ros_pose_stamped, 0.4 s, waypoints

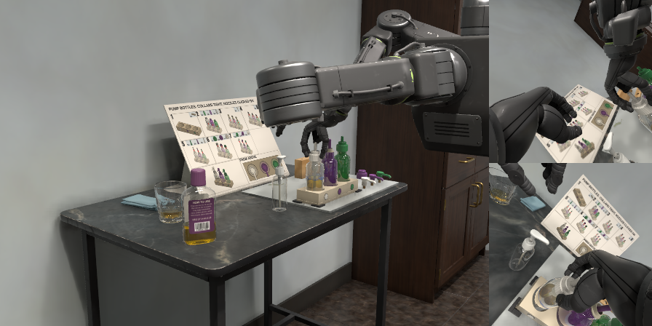R 443 13 142, 0 0 -100, 100 -2 0, 31, tips 14 17 104, 21 61 106, 4 61 106, -9 36 46, -19 36 42. L 474 139 222, 48 -43 -77, -57 51 -64, 14, tips 13 -26 105, 17 -53 105, 4 -53 106, -11 -53 102, -23 -55 92. Base. Camera -310 1153 397, 65 -73 -20, -75 -66 -1
right_pose: {position: {x: 0.4431, y: 0.0127, z: 0.1423}, orientation: {x: 0.716, y: 0.698, z: 0.000, w: 0.002}}
right_gripper: {position: 0.0314}
right_thumb: {thumb_x: 0.0138, thumb_y: 0.0167, thumb_z: 0.1042}
right_index: {index_x: 0.0206, index_y: 0.0605, index_z: 0.1056}
right_middle: {middle_x: 0.0045, middle_y: 0.0610, middle_z: 0.1056}
right_ring: {ring_x: -0.0086, ring_y: 0.0362, ring_z: 0.0462}
right_little: {little_x: -0.0190, little_y: 0.0360, little_z: 0.0419}
left_pose: {position: {x: 0.4741, y: 0.1389, z: 0.2224}, orientation: {x: -0.383, y: 0.858, z: -0.312, w: 0.140}}
left_gripper: {position: 0.0144}
left_thumb: {thumb_x: 0.0127, thumb_y: -0.0257, thumb_z: 0.1049}
left_index: {index_x: 0.0175, index_y: -0.0526, index_z: 0.1051}
left_middle: {middle_x: 0.0036, middle_y: -0.0529, middle_z: 0.1055}
left_ring: {ring_x: -0.0109, ring_y: -0.0526, ring_z: 0.1017}
left_little: {little_x: -0.0232, little_y: -0.0547, little_z: 0.0917}
base: {forward: 0.0000, left: 0.0000, turn_left: 0.000}

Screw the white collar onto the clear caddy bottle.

right_pose: {position: {x: 0.4425, y: 0.0116, z: 0.1414}, orientation: {x: 0.341, y: 0.940, z: -0.004, w: 0.002}}
right_gripper: {position: 0.0436}
right_thumb: {thumb_x: 0.0128, thumb_y: 0.0107, thumb_z: 0.1042}
right_index: {index_x: 0.0206, index_y: 0.0675, index_z: 0.1056}
right_middle: {middle_x: 0.0055, middle_y: 0.0669, middle_z: 0.1056}
right_ring: {ring_x: -0.0085, ring_y: 0.0336, ring_z: 0.0538}
right_little: {little_x: -0.0184, little_y: 0.0341, little_z: 0.0472}
left_pose: {position: {x: 0.4743, y: 0.1379, z: 0.2223}, orientation: {x: -0.383, y: 0.858, z: -0.312, w: 0.140}}
left_thumb: {thumb_x: 0.0126, thumb_y: -0.0258, thumb_z: 0.1049}
left_index: {index_x: 0.0175, index_y: -0.0525, index_z: 0.1051}
left_middle: {middle_x: 0.0036, middle_y: -0.0530, middle_z: 0.1056}
left_little: {little_x: -0.0233, little_y: -0.0551, little_z: 0.0917}
base: {forward: 0.0000, left: -0.0001, turn_left: 0.000}
